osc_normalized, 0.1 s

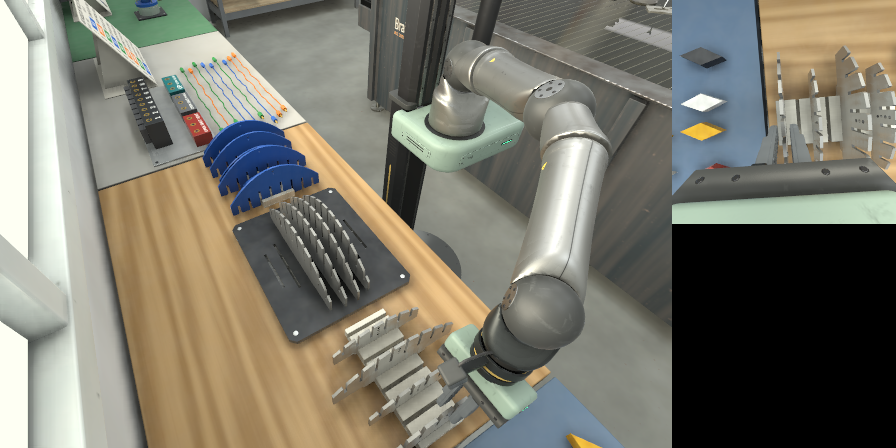R 599 -507 103, 0 -30 -95, -100 -1 0, 16. Base. Camera 662 -721 674, -59 32 -74, 49 87 -2

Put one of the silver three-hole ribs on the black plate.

[-0.005, -0.008, -0.044, -0.004, -0.009, 0.000, 0.71, 0.000, 0.000, 0.000]
